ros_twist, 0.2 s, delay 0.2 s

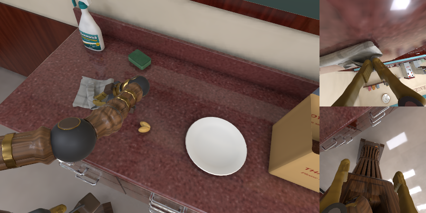R 299 19 1143, 0 -1 -100, 0 -100 1, 100. L 424 455 922, -69 40 -60, -51 -86 0, 1. Camera 443 -20 1574, 25 47 -85, 92 -39 6

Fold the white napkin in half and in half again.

right_twist: {linear: {x: 0.000, y: 0.000, z: 0.000}, angular: {x: 0.00, y: 0.00, z: 0.00}}
right_gripper: {position: 0.100}
left_twist: {linear: {x: 0.003, y: -0.001, z: 0.006}, angular: {x: -0.05, y: -0.01, z: 0.00}}
left_gripper: {position: 0.024}
